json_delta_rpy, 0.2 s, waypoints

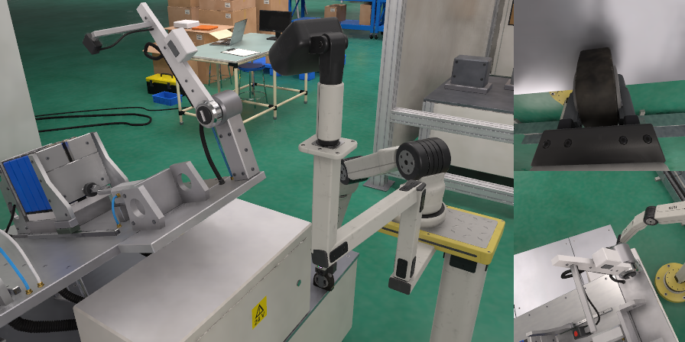R 458 -236 27, 0 0 -100, 1 -100 0, 32. Camera -150 1005 1122, 53 -73 -43, -82 -57 -3

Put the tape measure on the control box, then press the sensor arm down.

{"arm": {"position": {"x": 0.0, "y": 0.0, "z": 1.0}, "rotation": {"roll": 0.0, "pitch": -0.1, "yaw": 0.0}, "grip": 0.00}}
